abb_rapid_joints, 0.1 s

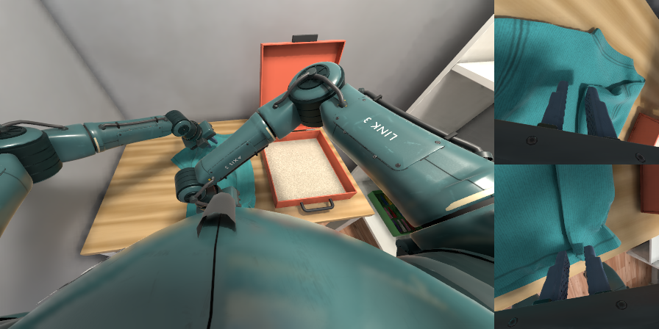R joints 89 -9 -121 97 -88 83 105, 295 3 40, 0 -41 -91, 0 -91 41, 20. L joints 77 26 -103 74 76 -38 -107, 605 73 43, 40 -35 -85, 20 -87 45, 22. Torso joints 421. Base. Camera 103 -9 541, 60 -8 -80, -13 -99 0
T_ROB_R: MoveAbsJ [89.2,-8.6,-120.5,97.2,-87.9,83.0,105.1], vmax, fine, tool0;
T_ROB_R: g_MoveTo 19.9;
T_ROB_L: MoveAbsJ [77.3,26.1,-103.0,74.0,75.9,-37.9,-107.4], vmax, fine, tool0;
T_ROB_L: g_MoveTo 22.5;
Set_torso [421.3];
Set_base [0.0,0.0,0.0];

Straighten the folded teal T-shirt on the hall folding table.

T_ROB_R: MoveAbsJ [90.4,-7.0,-118.4,99.3,-88.2,81.5,105.4], vmax, fine, tool0;
T_ROB_L: MoveAbsJ [79.0,27.2,-103.6,75.6,75.5,-40.1,-108.1], vmax, fine, tool0;
Set_base [0.0,0.1,0.0];
